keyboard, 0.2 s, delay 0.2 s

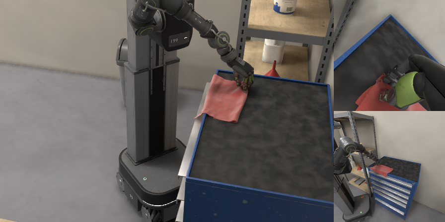R 326 999 1591, 2 100 0, 95 -2 -32, 15, tips 16 35 114, 25 66 113, 6 66 114, -11 66 111, -27 65 99. Camera 1976, 1 58 81, 100 -2 0

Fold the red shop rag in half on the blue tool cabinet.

> a1 r1
